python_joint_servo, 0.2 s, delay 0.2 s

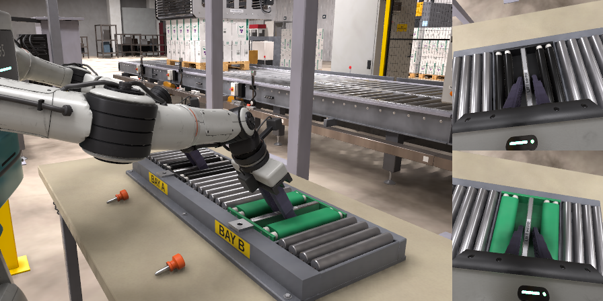R joints 78 9 -93 60 -118 54 -139, 676 -2 32, 49 18 -85, 34 -94 0, 27. L joints 56 61 -70 107 41 -71 71, 548 357 29, 50 18 -85, 34 -94 0, 27. Torso joints 381. Base. Camera 382 -783 413, 19 94 -27, 98 -20 0
right.servo_j([1.361, 0.154, -1.627, 1.047, -2.062, 0.940, -2.433])
right.gripper.move(0.027)
left.servo_j([0.974, 1.067, -1.230, 1.865, 0.723, -1.245, 1.231])
left.gripper.move(0.027)
torso.move(0.381)
base.move(0.000, 0.000, 0.000)

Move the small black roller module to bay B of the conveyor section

right.servo_j([1.361, 0.155, -1.628, 1.049, -2.064, 0.939, -2.431])
right.gripper.move(0.022)
left.servo_j([0.972, 1.071, -1.229, 1.872, 0.723, -1.245, 1.233])
left.gripper.move(0.022)
